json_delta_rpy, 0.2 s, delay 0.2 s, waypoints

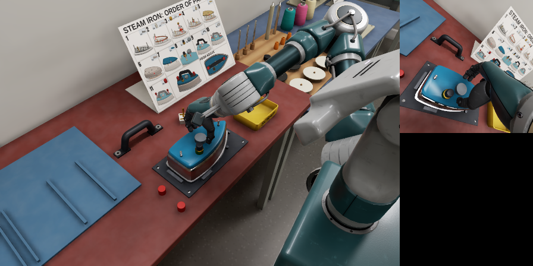R 428 -167 107, 0 0 -100, 97 -25 0, 51, tips 15 14 125, 23 79 126, 6 81 126, -9 40 66, -21 39 59. Base. Camera 113 308 707, 38 -57 -72, -83 -56 0

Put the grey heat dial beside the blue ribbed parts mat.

{"arm": {"position": {"x": 0.0, "y": 0.0, "z": -12.0}, "rotation": {"roll": -0.6, "pitch": 0.5, "yaw": 0.5}, "grip": 0.35, "thumb": {"thumb_x": 1.0, "thumb_y": 13.0, "thumb_z": -2.0}, "index": {"index_x": 0.0, "index_y": -7.7, "index_z": -1.2}, "middle": {"middle_x": 0.0, "middle_y": -9.3, "middle_z": -1.5}, "ring": {"ring_x": 0.0, "ring_y": 0.0, "ring_z": -1.5}, "little": {"little_x": 0.3, "little_y": 0.1, "little_z": -1.1}}, "base": {"forward": 0.1, "left": 0.0, "turn_left": 0.0}}
